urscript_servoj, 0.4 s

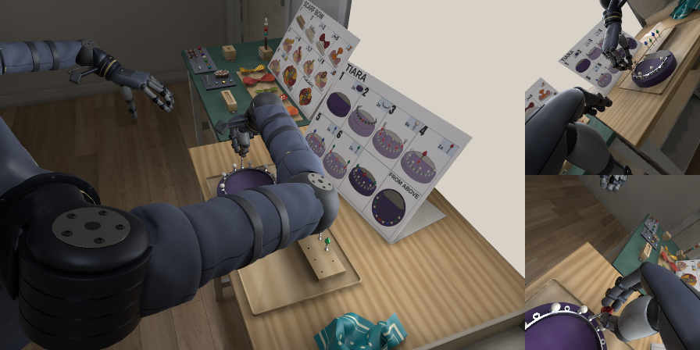R joints 68 11 -78 66 78 -48 -19, 610 80 108, 6 5 -100, 38 92 7, 6, tips 15 36 124, 23 57 126, 6 58 125, -10 41 61, -21 40 55. L joints 58 69 -72 75 142 -57 -86, 546 365 146, 15 -31 -94, -41 84 -35, 96, tips 15 12 123, 21 -106 124, 4 -106 125, -13 -107 122, -28 -104 102. Torso joints 771. Base. Camera 7 -477 738, 59 47 -66, 63 -78 1
servoj([1.1857, 0.1953, -1.3696, 1.1572, 1.3668, -0.8301, -0.3361]) # right
rq_move(238) # right
set_thumb([0.015, 0.036, 0.124]) # right
set_index([0.023, 0.057, 0.126]) # right
set_middle([0.006, 0.058, 0.125]) # right
set_ring([-0.010, 0.041, 0.061]) # right
set_little([-0.021, 0.040, 0.055]) # right
servoj([1.0163, 1.2059, -1.2524, 1.3052, 2.4822, -0.9943, -1.4941]) # left
rq_move(0) # left
set_thumb([0.015, 0.012, 0.123]) # left
set_index([0.021, -0.106, 0.124]) # left
set_middle([0.004, -0.106, 0.125]) # left
set_ring([-0.013, -0.107, 0.122]) # left
set_little([-0.028, -0.104, 0.102]) # left
set_torso([0.771])
set_base([0.000, 0.000, 0.0000])

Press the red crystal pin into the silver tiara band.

servoj([1.1819, 0.1904, -1.3705, 1.1441, 1.3695, -0.8316, -0.3460]) # right
rq_move(255) # right
set_thumb([0.015, 0.039, 0.123]) # right
set_index([0.023, 0.054, 0.125]) # right
set_middle([0.007, 0.055, 0.124]) # right
set_ring([-0.010, 0.041, 0.060]) # right
set_little([-0.021, 0.040, 0.054]) # right
servoj([1.0182, 1.2017, -1.2527, 1.2987, 2.4811, -0.9976, -1.4935]) # left
set_base([0.000, 0.000, 0.0003])
